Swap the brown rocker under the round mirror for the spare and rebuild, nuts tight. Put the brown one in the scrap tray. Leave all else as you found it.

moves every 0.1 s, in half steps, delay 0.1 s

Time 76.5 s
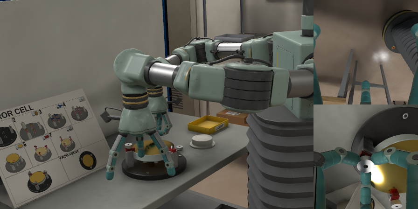C516 R490640644500600500485500401021t500481632i516509632m484509632e539573696 L480609505500600500499500600142t500582647i571459647m429459647e536553462

R502496501500364500500
R502496501499356502500m506498497
R502494501499352502500i493495496m507497496
R502494501499352502500t500504498i493494495m508497495
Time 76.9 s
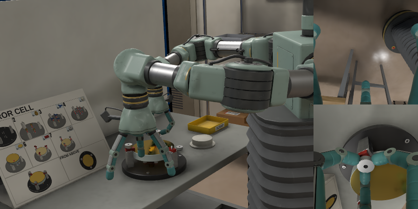C516 R490640644500600500555500416020t500481631i515510632m483508632e539569696 L480609505500600500499500600142t500582647i571459647m429459647e536553462

R502494501500352500500i492494495m509497495
R502496501500352500500e491470489
R502496501500352500500
R502494501499352502500i493494495
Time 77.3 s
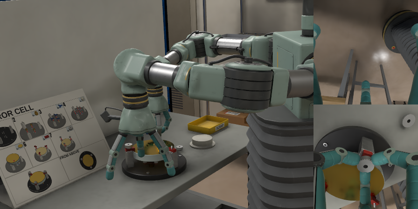C516 R490640644500600500599500484020t500482631i515509632m484508632e538565695 L480609505500600500499500600142t500582647i571459647m429459647e536554462

R502494501499352502500
R502494499499352502500
R502496499500354500500
R502496499502354501500
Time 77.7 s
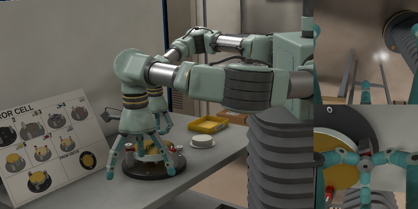C516 R490640644500600499579501562020t500481632i515509632m484508632e538561694 L480609505500600500499500600142t500582647i571459647m429459647e537554462

R502494499500352500500
R502494499500352500500
R502494499500352500500
R502494499499352502500
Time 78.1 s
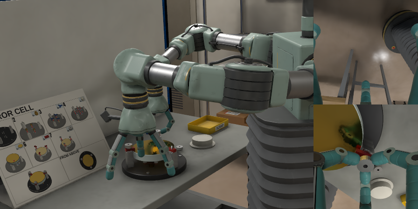C516 R490640644500600500508500600020t500481632i515509632m484508632e537558693 L480609505500600500499500600142t500582647i571459647m429459647e537554462

R502494501499352502500
R502494501499352502500
R502494501500352500500
R502494501502352501500e490478485
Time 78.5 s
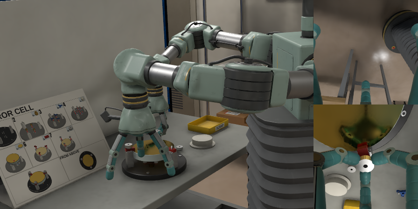C516 R490639644500600499432500573020t500481632i516508632m484508632e537556693 L480609505500600500499500600142t500582647i571459647m429459647e537554462

R502498499500352500500
R502496499500378500500
R502492499500422500500
R502488501
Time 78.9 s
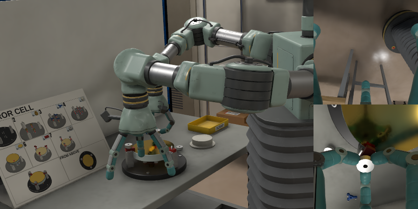C516 R490639644500600499400500506020t500481632i516508632m484508631e536553691 L480609505500600500499500600142t500582647i571459647m429459647e537553462

R502484499
R502486499t500503499i495497497m505499498
hold
R502494499500500500500
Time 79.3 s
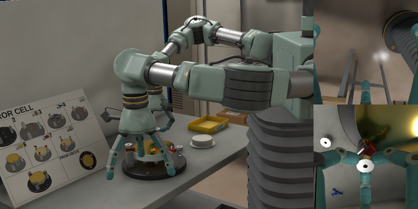C516 R490637644500600500400500496020t500481632i516508632m484509632e537552691 L480609505500600500499500600142t500582647i571459647m429459647e537553462

Rt500503498
R502496501
hold
R504494501500504500500
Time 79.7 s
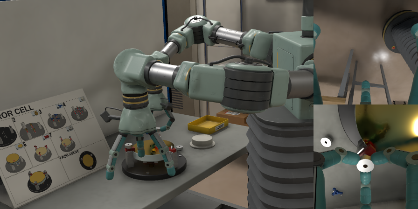C516 R490637644500600500400500496020t500481632i516508632m484509632e537551691 L480609505500600500499500600142t500582647i571459647m429459647e537553462

R505480506500530500500
R507466512500562500500
R510466530500600500500
R516476546500626500500
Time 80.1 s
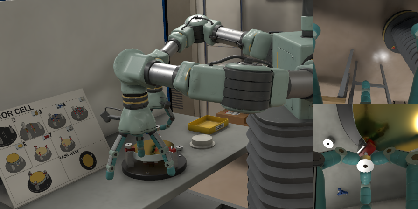C516 R491634645500600500401500516020t500481632i516508632m484509632e539550693 L480609505500600500499500600142t500582647i571459647m429459647e537553462

R518490559500640500500t500504498i494496496m506497496
R518502566500646500500i493495495m507497496
R517518563500648500500t500505497i492495494m508496495
R516532559500650500500e527532529
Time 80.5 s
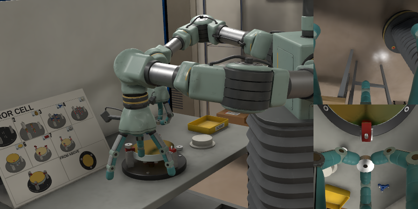C516 R493633654500600499440500580020t500481632i516508632m485509632e545553700 L480609505500600500499500600142t500582647i571459647m429459647e537553462

R514542550500650500500i492496495
R513548541500650500500m507497496
R510554530500648500500
R510558522500648500500
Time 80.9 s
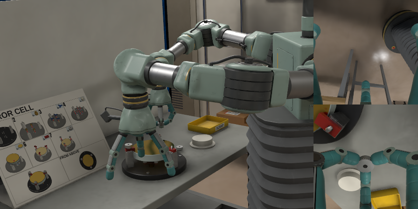C516 R495640663500600499520501598020t500481632i516508632m485508632e549560704 L480609505500600500499500600142t500582647i571459647m429459647e536554462

R506564514500648500500
R502564507500648500500
R499564502500634500500
R499556502500614500500e486540490
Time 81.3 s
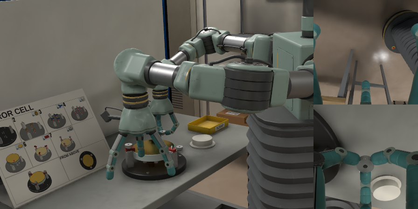C516 R495651665500600500585500552020t500481632i516508632m485508632e549568704 L480609505500600500499500600142t500582647i571459647m429459647e536554462

R502538501500574500500
R502518501500540500500
hold
Rt500503499i495497498m505498498
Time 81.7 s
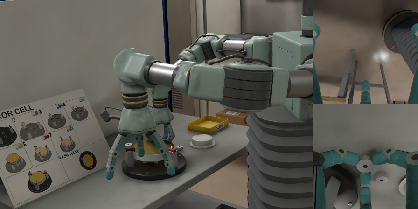C516 R495657665500600500599500513020t500481632i516508632m485508632e548571704 L480609505500600500499500600142t500582647i571459647m429459647e536553462

hold
Rm505498497
Rt500503498
hold
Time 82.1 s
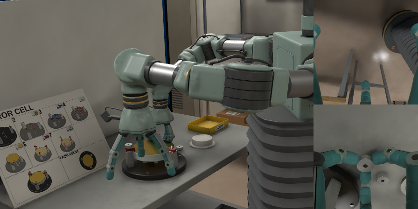C516 R495657665500600500599500512020t500481632i516508633m484509632e548571704 L480609505500600500499500600142t500582647i571459647m429459647e536553462

R501496498
hold
hold
hold
R503508497
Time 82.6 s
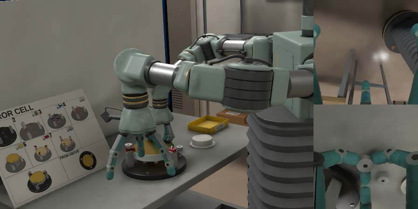C516 R495657665500600500599500512020t500481632i516508633m484508632e548571704 L480609505500600500499500600142t500582647i571459647m429459647e536553462

R505520497
R505528497
R504528499t500502499i496497497m503498498
R504518499t500501499i498499499m501499499
